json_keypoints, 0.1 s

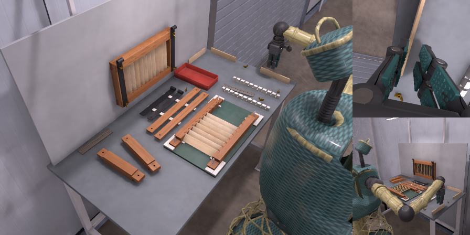R 527 -676 79, -1 0 -100, 0 100 0, 20. Base. Camera -73 884 1127, 48 -54 -69, -75 -66 0
{"arm": {"points": [528.1, -676.1, 198.9, 527.4, -696.3, 78.9, 527.5, -656.3, 78.9]}, "base": [0.0, 0.0, 0.000]}

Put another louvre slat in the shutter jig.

{"arm": {"points": [528.0, -677.6, 170.7, 528.2, -697.4, 50.7, 528.2, -657.4, 50.8]}, "base": [-0.1, 0.0, 0.000]}
